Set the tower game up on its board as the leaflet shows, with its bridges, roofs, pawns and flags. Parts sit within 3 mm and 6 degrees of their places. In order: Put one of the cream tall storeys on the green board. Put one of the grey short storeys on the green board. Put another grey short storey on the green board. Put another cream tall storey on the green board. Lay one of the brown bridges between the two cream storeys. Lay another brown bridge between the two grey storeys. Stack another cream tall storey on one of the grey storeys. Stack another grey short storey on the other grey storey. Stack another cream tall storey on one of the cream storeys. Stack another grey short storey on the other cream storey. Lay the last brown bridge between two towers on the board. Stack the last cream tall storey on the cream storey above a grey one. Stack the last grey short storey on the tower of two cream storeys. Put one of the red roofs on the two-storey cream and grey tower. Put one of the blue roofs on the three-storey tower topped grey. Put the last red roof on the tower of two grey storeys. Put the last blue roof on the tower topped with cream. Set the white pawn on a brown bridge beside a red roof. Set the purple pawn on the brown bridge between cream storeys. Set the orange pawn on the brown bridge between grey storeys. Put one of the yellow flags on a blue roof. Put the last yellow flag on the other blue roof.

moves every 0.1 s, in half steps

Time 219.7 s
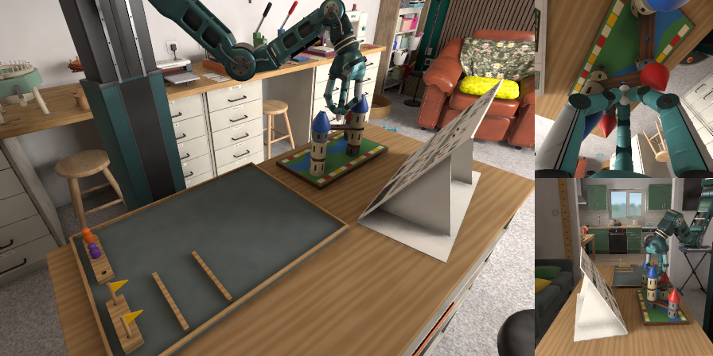C534 R547574450497600505430494571009t500488652i511507652m488507652e477543463

hold
hold
hold
R500502498
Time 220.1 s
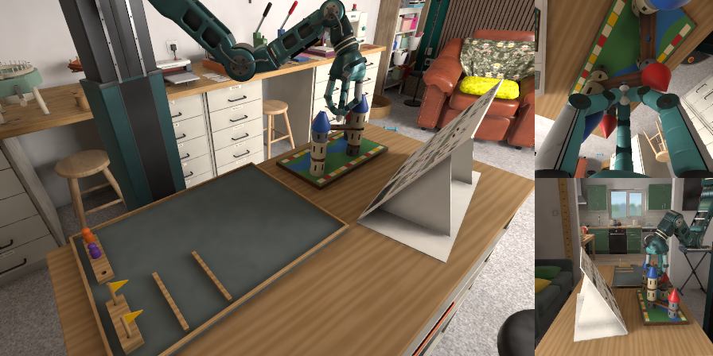C534 R548574451497600505430495571009t500488652i511507652m488507652e477543463

R500506498
R500508500498502498500
R500510500
R500510500500500500500
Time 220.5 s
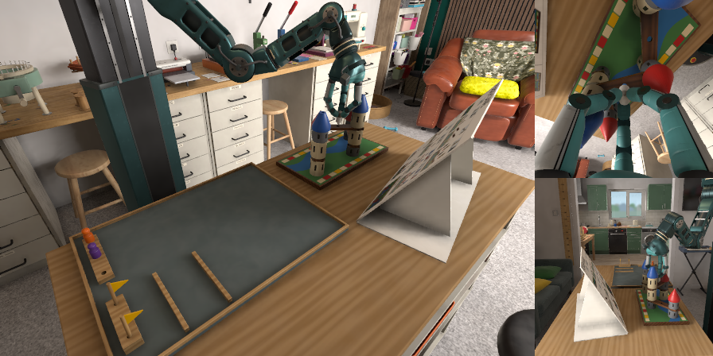C534 R548576450498600504430496572009t500488652i511507652m488507652e476544463

R500512500
R500510500i489495494
R500510500i489495494
R500510502i489495494
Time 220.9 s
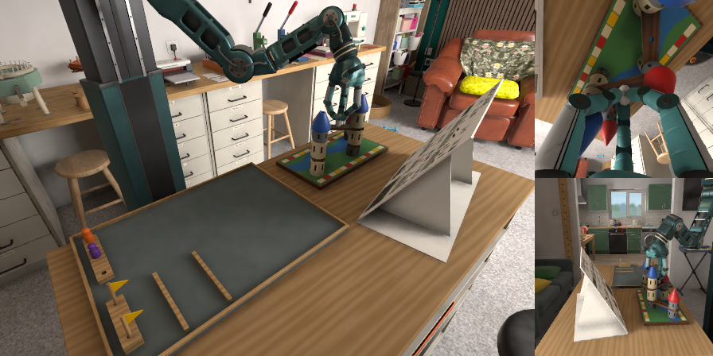C534 R548579450498600504430495572009t500488652i511507652m488507652e476545463

R500510502i489495494
R500510500i489495494
R500510500i489495494
R500500500i489495494
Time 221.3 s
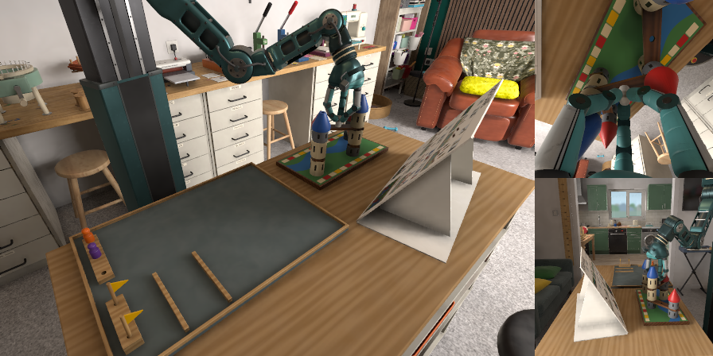C534 R548580451498600504430496572009t500489652i511506652m488507652e475545463

Ri489495494m510495495
R502500498i489495494
Ri489496494
Ri489496494
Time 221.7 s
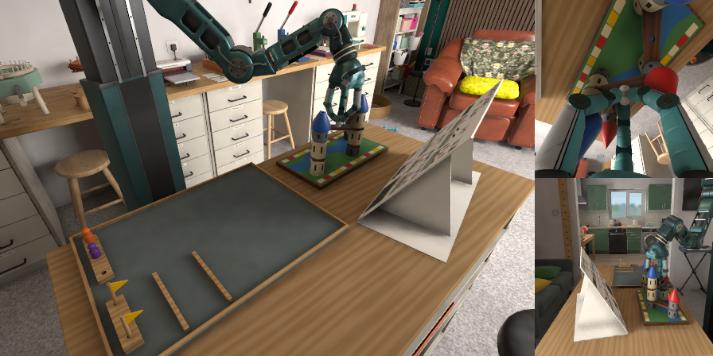C534 R548580451498600504430495572009t500489652i511507652m488507652e475545463

Ri489496494
Rt500505497i492497496m507496496
Rt500501499i498499499m502499499
Rt500499500i501500500m499500500
Rt500499500i501501500m499501500
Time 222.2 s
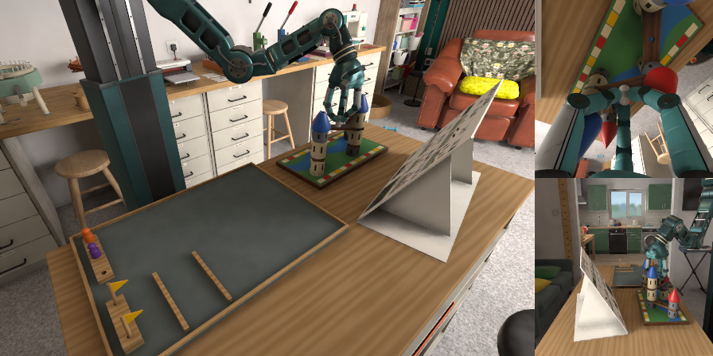C534 R548580451498600504430495572012t500487652i513507652m487508652e475545463

Rt500498500i502501500m498501500
Rt500497500i502501500m498501500
Rt500496500i503502500m497502500
Rt500496500
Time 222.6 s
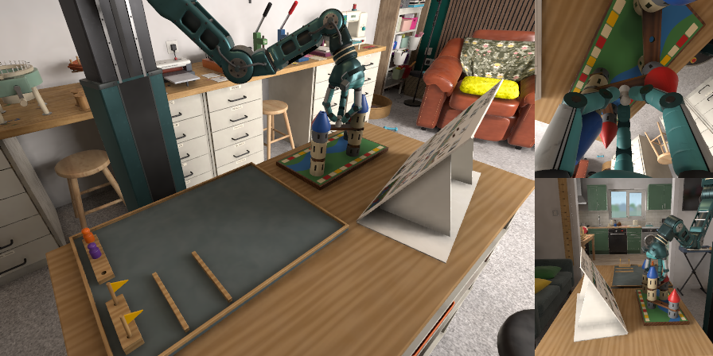C534 R548580450498600504430495572018t500484652i515509652m484509652e475545463

Rt500497500m499501500
Rt500498500
R500496500
R500484500
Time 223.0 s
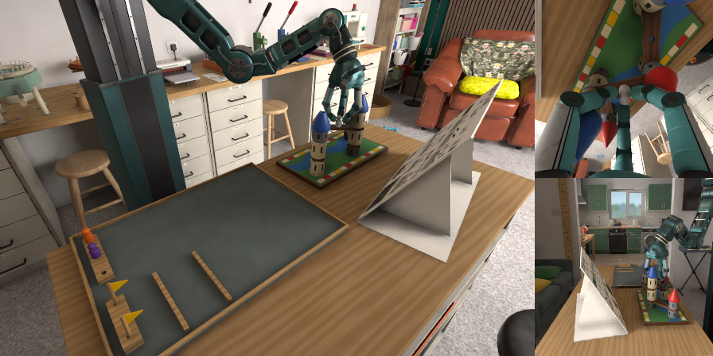C534 R548579451498600504430495572021t500481652i516509652m484510652e475545463

R500466498
R500444496500500498500
R491428488500504494500t500497500i503502500m498501500
R465434472498512490500
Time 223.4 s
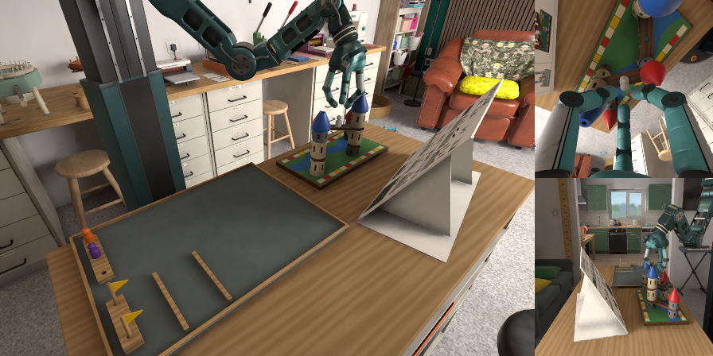C534 R547566449501600504432498573023t500480652i517510652m483510652e478543463

R436452451497518488500m498501500
R411466434497526486500
R396474425497532486500
R390482421495534486500
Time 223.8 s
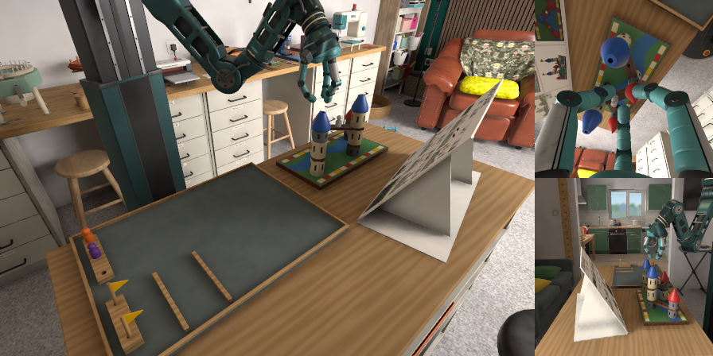C534 R528559434513599500448507585027t500478652i519511652m482511652e468550458

R388490421495534488500
R388494421496534490500
R390498423494534492500
R390500421494534496500
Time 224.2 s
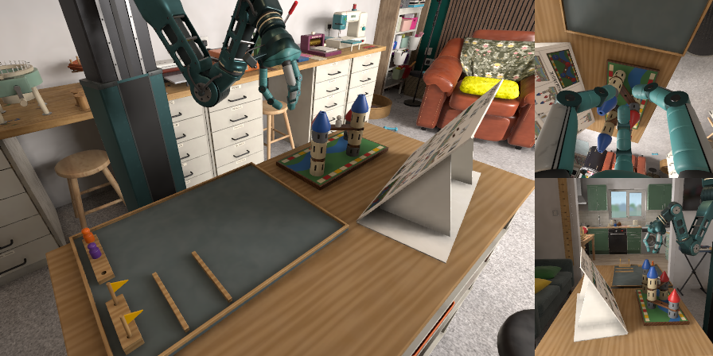C534 R504558418521598492472514595027t500478652i519511652m482511652e455558452

R388502419494534498500
R388504419494534498500
R388506421496534502500
R390510419498536506500
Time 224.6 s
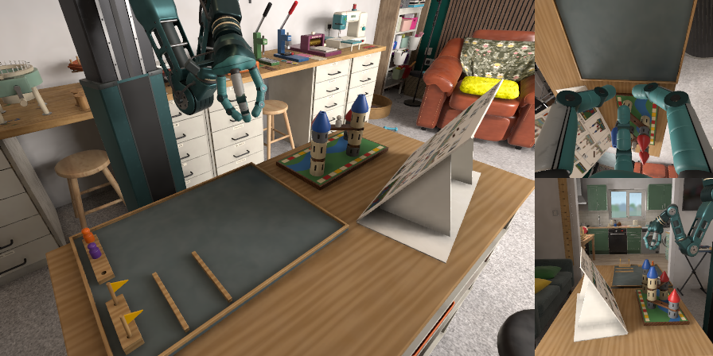C534 R484558402520597485493516598027t500478652i519511652m482511652e443562447

R392514419502536508500
R392516419504534508500
R392518419504534508500
R392520419504534508500
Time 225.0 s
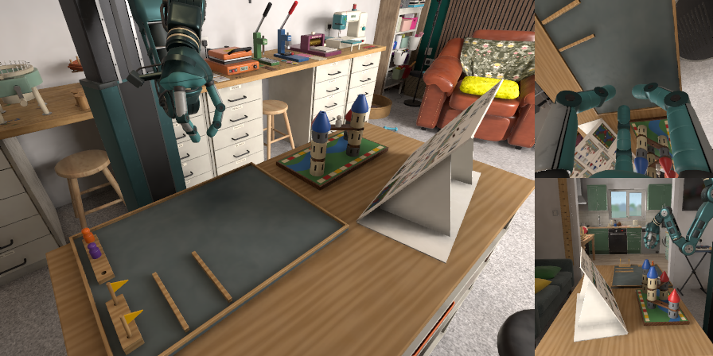C534 R457562383510598485521513597027t500478652i519511652m482511652e435562441

R392522419506534508500
R390526421510534508500
R390532421510534508500
R394540421510532506500
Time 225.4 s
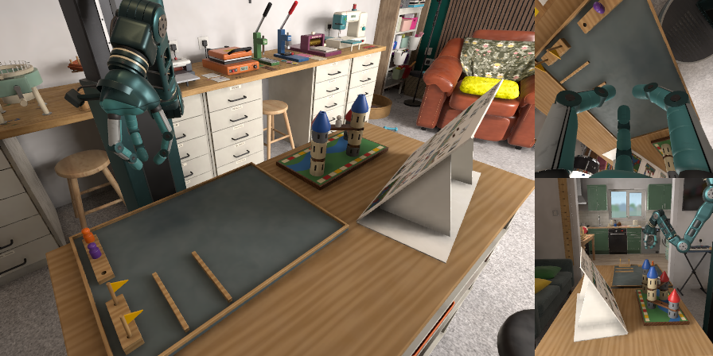C534 R434568367503600491543507590027t500478652i519511652m482511652e428560432

R396548423510532504500
R398556427510532504500
R405566432508530504500
R425574445504522502500
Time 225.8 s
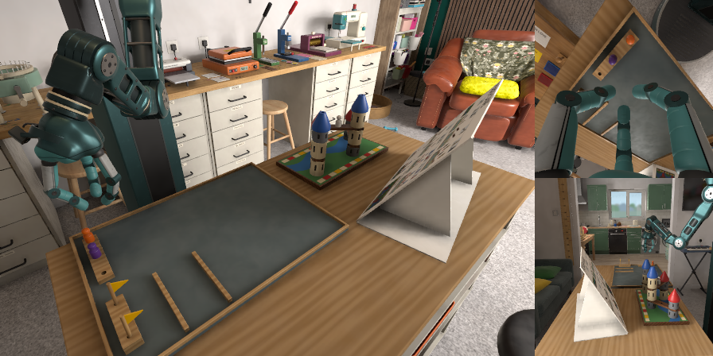C534 R413580352500600499562501579027t500478652i519511652m482511652e421557424

R448576460502516502500
R473560477502510502500
R490540490
R498522498
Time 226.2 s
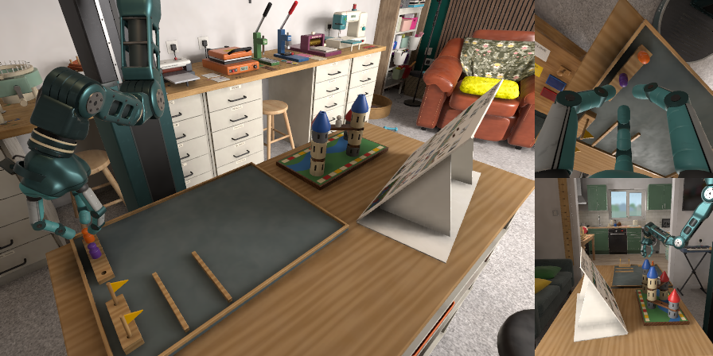C534 R408591348500600500566500575027t500478652i519511652m482511652e418556422

R500512500
hold
R500502500
hold
hold
